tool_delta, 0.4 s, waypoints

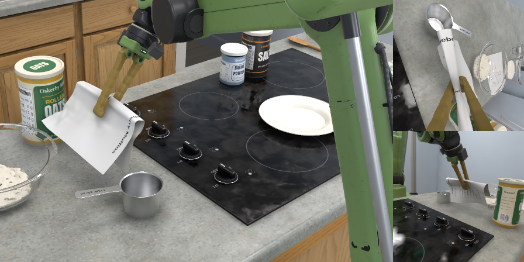R -166 597 1100, -44 82 -38, -61 -58 -54, 2. Camera 732, 2 50 86, 100 -5 0

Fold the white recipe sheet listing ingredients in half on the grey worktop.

R500500519452500501504
